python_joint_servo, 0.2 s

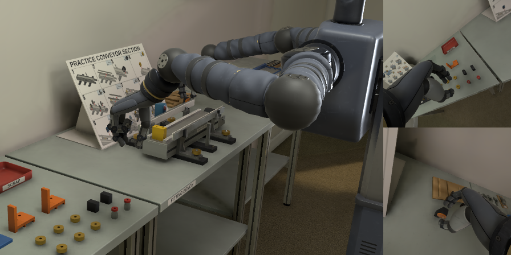R joints 79 40 -103 41 74 -40 43, 727 -465 55, 0 0 -100, 90 -44 0, 39, tips 15 20 124, 23 73 125, 7 74 125, -10 40 66, -21 39 60. L joints 77 107 -77 131 73 -57 36, 392 432 221, 0 0 -100, -100 -9 0, 21, tips 15 -28 125, 24 -65 125, 6 -64 125, -10 -40 66, -21 -39 60. Torso joints 751. Base. Camera -268 1424 684, 43 -84 -33, -88 -48 7
right.servo_j([1.385, 0.690, -1.791, 0.724, 1.292, -0.698, 0.742])
right.gripper.move(0.039)
right.move_thumb(0.015, 0.020, 0.124)
right.move_index(0.023, 0.073, 0.125)
right.move_middle(0.007, 0.074, 0.125)
right.move_ring(-0.010, 0.040, 0.066)
right.move_little(-0.021, 0.039, 0.060)
left.servo_j([1.348, 1.867, -1.337, 2.284, 1.271, -0.994, 0.631])
left.gripper.move(0.021)
left.move_thumb(0.015, -0.028, 0.125)
left.move_index(0.024, -0.065, 0.125)
left.move_middle(0.006, -0.064, 0.125)
left.move_ring(-0.010, -0.040, 0.066)
left.move_little(-0.021, -0.039, 0.060)
torso.move(0.751)
base.move(0.000, 0.000, 0.000)

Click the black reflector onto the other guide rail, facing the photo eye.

right.servo_j([1.377, 0.685, -1.789, 0.716, 1.292, -0.693, 0.742])
right.gripper.move(0.030)
right.move_thumb(0.015, 0.025, 0.124)
right.move_index(0.023, 0.069, 0.125)
right.move_middle(0.007, 0.069, 0.125)
right.move_little(-0.021, 0.039, 0.059)
left.move_index(0.023, -0.064, 0.125)
left.move_ring(-0.010, -0.041, 0.066)
